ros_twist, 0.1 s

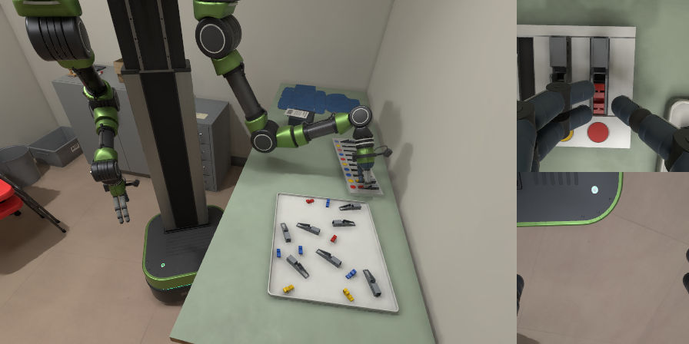R 116 -214 652, 15 3 -99, 98 9 15, 126, tips 0 -75 146, 12 74 147, -12 74 147. L 394 686 871, 6 27 -96, 93 -36 -4, 14, tips 0 16 145, 12 -15 146, -12 -15 147. Base. Camera 1002 104 1476, -76 22 -62, 25 97 3

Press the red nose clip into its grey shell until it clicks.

right_twist: {linear: {x: 0.000, y: 0.000, z: 0.000}, angular: {x: 0.00, y: 0.00, z: 0.00}}
right_gripper: {position: 0.126}
right_thumb: {thumb_x: 0.000, thumb_y: 0.000, thumb_z: 0.000}
right_index: {index_x: 0.000, index_y: 0.000, index_z: 0.000}
right_middle: {middle_x: 0.000, middle_y: 0.000, middle_z: 0.000}
left_twist: {linear: {x: 0.000, y: 0.000, z: 0.000}, angular: {x: 0.02, y: -0.04, z: 0.05}}
left_gripper: {position: 0.014}
left_thumb: {thumb_x: 0.000, thumb_y: 0.000, thumb_z: 0.000}
left_index: {index_x: 0.000, index_y: 0.000, index_z: 0.000}
left_middle: {middle_x: 0.000, middle_y: 0.000, middle_z: 0.000}
cmd_vel: {linear: {x: 0.000, y: 0.000}, angular: {z: 0.00}}
